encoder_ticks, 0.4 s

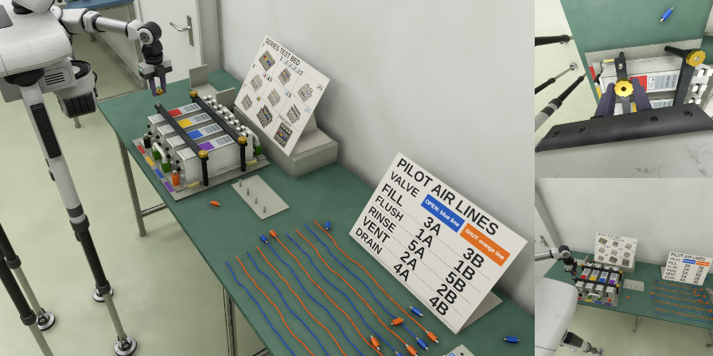R joints -88 110 72 136 63 86 -148, 538 75 208, 0 -1 -100, 99 13 0, 29. Torso joints 670. Base. Camera 53 -1466 1082, 41 65 -64, 85 -53 1
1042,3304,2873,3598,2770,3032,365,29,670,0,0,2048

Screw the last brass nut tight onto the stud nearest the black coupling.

1014,3300,2926,3613,2809,3000,304,0,671,0,0,2048
